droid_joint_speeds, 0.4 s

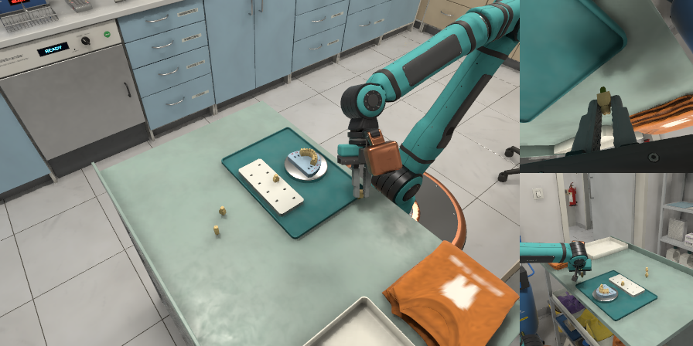R joints 12 -30 135 38 60 -76, 428 43 57, 41 46 -78, -75 66 0, 13. Camera 1004 286 732, -47 -50 -72, -72 69 -1

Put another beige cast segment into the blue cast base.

[0.03, -0.01, -0.05, -0.02, 0.05, 0.03, 1.00]
